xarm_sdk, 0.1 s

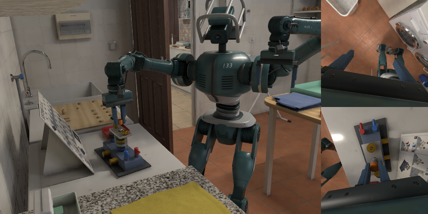R 608 -214 1021, 1 0 -100, 89 -45 1, 22. L 319 313 1157, 0 0 -100, 0 -100 0, 110. Base. Camera 1408 499 1411, -80 -52 -30, -53 85 -5
right.set_servo_cartesian([608.2, -214.0, 1021.2, 179.6, -0.2, 63.5])
right.set_gripper_position(166)
left.set_servo_cartesian([318.8, 312.9, 1157.3, -180.0, 0.0, 0.1])
left.set_gripper_position(850)
base.move(0.0, 0.0, 0.0)

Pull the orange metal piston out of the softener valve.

right.set_servo_cartesian([606.1, -214.6, 1055.1, 179.8, -0.1, 63.5])
right.set_gripper_position(103)
left.set_servo_cartesian([318.9, 312.9, 1157.0, -180.0, 0.0, 0.1])
base.move(-0.1, 0.0, 0.0)
